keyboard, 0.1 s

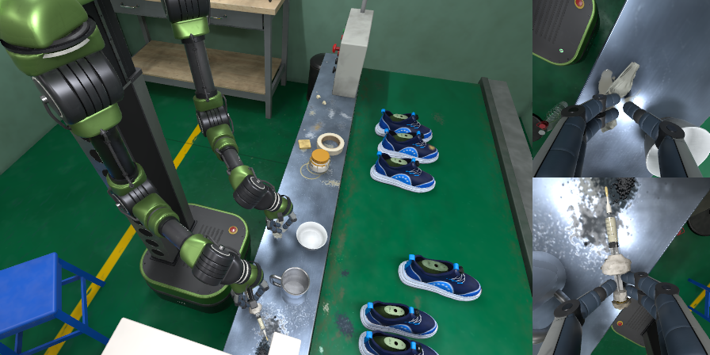R -55 896 303, 5 99 -13, -93 0 -36, 7, tips 0 -15 145, 12 8 146, -12 11 147. L 42 912 549, 12 99 2, 98 -12 15, 4, tips 0 11 145, 12 -10 146, -12 -10 146. Camera 1680, -1 77 64, 100 1 0

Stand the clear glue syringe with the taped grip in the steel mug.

R> d1 r7 w1 i1 x7
